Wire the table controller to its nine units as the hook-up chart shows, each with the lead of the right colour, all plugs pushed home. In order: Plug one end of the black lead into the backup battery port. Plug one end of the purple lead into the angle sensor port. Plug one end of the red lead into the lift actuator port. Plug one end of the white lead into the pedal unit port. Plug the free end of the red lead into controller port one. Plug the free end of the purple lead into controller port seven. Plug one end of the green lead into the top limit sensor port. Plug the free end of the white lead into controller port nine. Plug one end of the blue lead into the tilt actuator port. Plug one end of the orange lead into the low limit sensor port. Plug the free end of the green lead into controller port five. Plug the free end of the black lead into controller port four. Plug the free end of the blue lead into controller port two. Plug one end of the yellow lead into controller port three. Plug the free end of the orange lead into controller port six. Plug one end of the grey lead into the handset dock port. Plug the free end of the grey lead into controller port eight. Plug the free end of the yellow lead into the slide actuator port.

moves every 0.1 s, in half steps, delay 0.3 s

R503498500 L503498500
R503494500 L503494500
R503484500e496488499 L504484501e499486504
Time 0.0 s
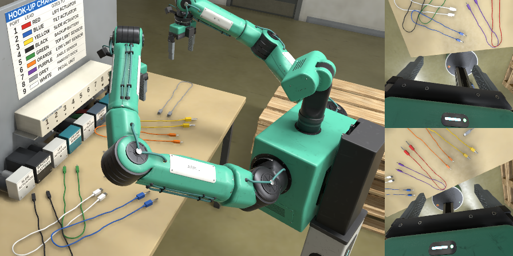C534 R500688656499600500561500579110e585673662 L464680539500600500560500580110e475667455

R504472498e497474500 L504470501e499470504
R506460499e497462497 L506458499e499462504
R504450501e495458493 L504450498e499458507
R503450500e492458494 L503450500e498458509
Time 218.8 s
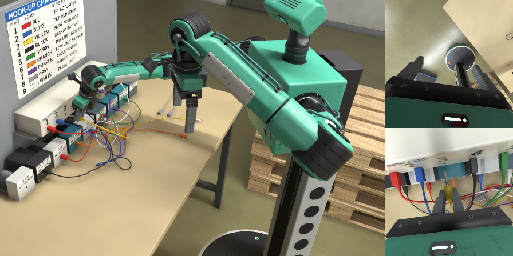C534 R403751623467594510535502594015e489714679 L505646474500600500473500596110e578633433

hold
R497498503
R491498508500502500500
R488498508500504500500
R488498505
R489498504
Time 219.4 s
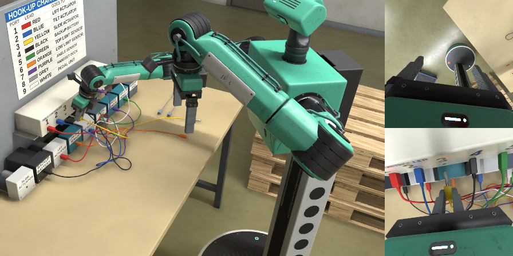C534 R402751623467594511535502593015e489714679 L505646474500600500473500596110e578633433

R491498505
R489498507
R485498509
R482498509
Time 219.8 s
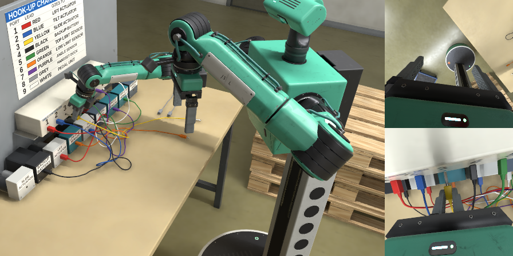C534 R399751624468594511537502593015e488713677 L505646474500600500473500596110e578633433

R482498509
R478498511
R478498511
R478498511
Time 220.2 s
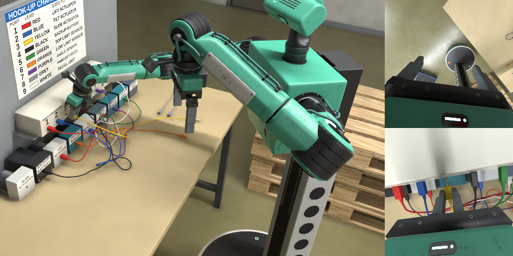C534 R396751625468594511537502593015e487712676 L505646474500600500473500596110e578633433

R481498510
R485498509
hold
R495498506
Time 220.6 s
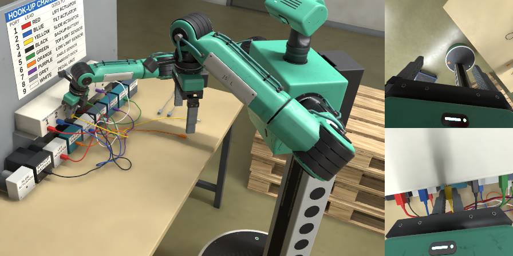C534 R393751627469594511537501593015e486711673 L505646474500600500473500596110e578633433

R500498503
R504498501
hold
hold
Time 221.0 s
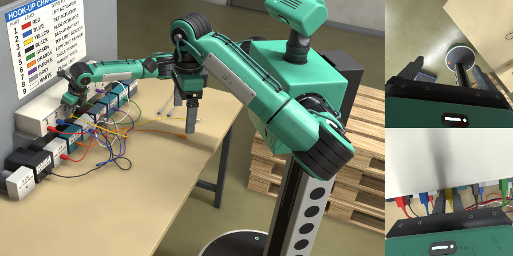C534 R392751627469594511537501593015e486711674 L505646474500600500473500596110e578633433

hold
hold
R504498501500500500515
R504498501500500500513
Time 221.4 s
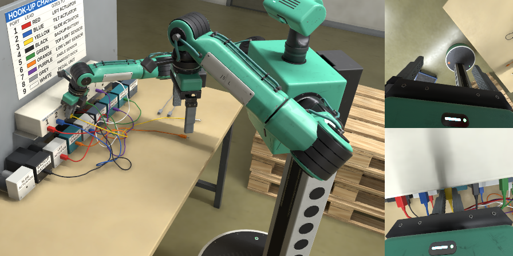C534 R392751627468594511537502593015e486711674 L504646474500600500473500596110e578633433

hold
hold
R506488499
R514470496
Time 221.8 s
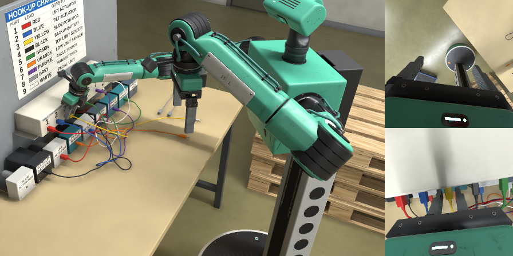C534 R392751627468594511537502593029e486712674 L504646474500600500473500596110e578633433

R532454493500498500500e502484517
R556444492500492500500
R573452493500476500500
R586474496500458500500
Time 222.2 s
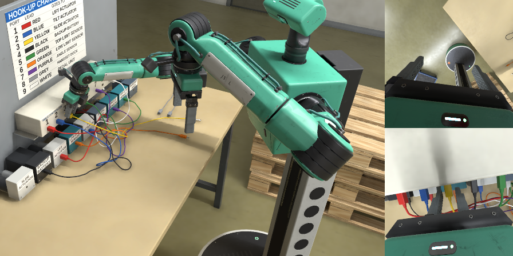C534 R393748626468594511537502593028e486711675 L504646474500600500473500596110e578633433

R587492498500446500500
R584498499498442499500
R581500502500440497500
R579504508501440498500
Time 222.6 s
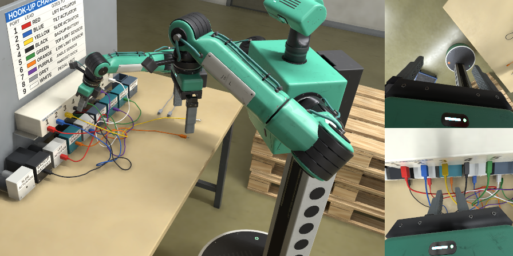C534 R408739625465594505520502598028e491709686 L505646474500600500473500596110e578632433

R578508512500442500500
R578512515498442499500
R577514519498440499500e550476559
R575518525500440500500e551470557
